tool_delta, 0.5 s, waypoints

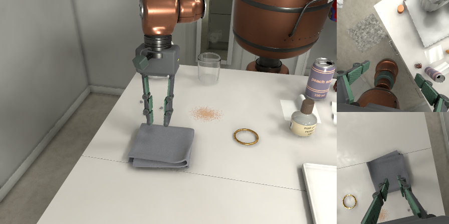R -35 484 659, -3 99 -17, -98 0 18, 30. L 749 299 1001, 0 100 0, -85 0 -52, 138. Camera 571, -1 58 81, 100 2 0

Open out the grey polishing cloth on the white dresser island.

R503505504499500501500 L500500500
